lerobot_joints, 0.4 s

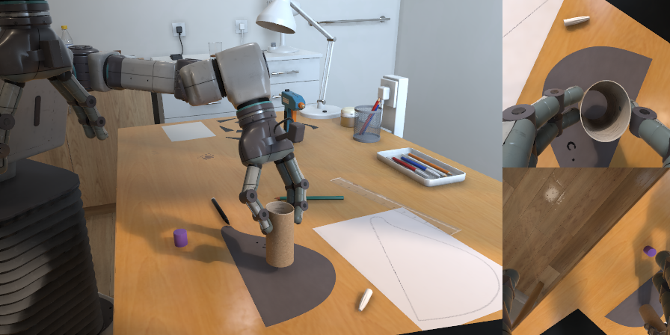R joints 121 43 -70 91 -83 115 140, 598 -187 232, 0 0 -100, 0 100 0, 126, tips 0 -75 146, 12 74 147, -12 74 147. L joints 108 13 -77 71 68 -76 126, 853 1 89, 39 -21 -90, -37 -93 5, 35, tips 0 41 145, 12 -11 147, -12 -12 147. Torso joints 69. Camera 1086 -519 390, -46 81 -36, 88 48 -3
{"right_j1.pos": 121.2, "right_j2.pos": 42.7, "right_j3.pos": -69.8, "right_j4.pos": 90.6, "right_j5.pos": -83.3, "right_j6.pos": 115.2, "right_j7.pos": 140.4, "right_grip.pos": 100, "right_thumb_x.pos": 0.0, "right_thumb_y.pos": -74.9, "right_thumb_z.pos": 145.6, "right_index_x.pos": 11.5, "right_index_y.pos": 73.6, "right_index_z.pos": 146.7, "right_middle_x.pos": -11.5, "right_middle_y.pos": 73.6, "right_middle_z.pos": 146.7, "left_j1.pos": 107.8, "left_j2.pos": 13.1, "left_j3.pos": -77.1, "left_j4.pos": 71.3, "left_j5.pos": 68.3, "left_j6.pos": -76.1, "left_j7.pos": 126.3, "left_grip.pos": 28, "left_thumb_x.pos": 0.0, "left_thumb_y.pos": 40.9, "left_thumb_z.pos": 145.3, "left_index_x.pos": 11.5, "left_index_y.pos": -10.7, "left_index_z.pos": 147.4, "left_middle_x.pos": -11.5, "left_middle_y.pos": -12.1, "left_middle_z.pos": 147.2, "t1.pos": 69.4}

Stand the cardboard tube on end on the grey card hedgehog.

{"right_j1.pos": 121.2, "right_j2.pos": 42.7, "right_j3.pos": -69.8, "right_j4.pos": 90.6, "right_j5.pos": -83.3, "right_j6.pos": 115.2, "right_j7.pos": 140.4, "right_grip.pos": 100, "right_thumb_x.pos": 0.0, "right_thumb_y.pos": -74.9, "right_thumb_z.pos": 145.6, "right_index_x.pos": 11.5, "right_index_y.pos": 73.6, "right_index_z.pos": 146.8, "right_middle_x.pos": -11.5, "right_middle_y.pos": 73.6, "right_middle_z.pos": 146.8, "left_j1.pos": 107.5, "left_j2.pos": 12.9, "left_j3.pos": -77.1, "left_j4.pos": 71.0, "left_j5.pos": 68.1, "left_j6.pos": -75.8, "left_j7.pos": 126.2, "left_grip.pos": 16, "left_thumb_x.pos": 0.0, "left_thumb_y.pos": 35.0, "left_thumb_z.pos": 145.1, "left_index_x.pos": 11.5, "left_index_y.pos": -5.5, "left_index_z.pos": 145.2, "left_middle_x.pos": -11.5, "left_middle_y.pos": -7.5, "left_middle_z.pos": 144.9, "t1.pos": 69.4}
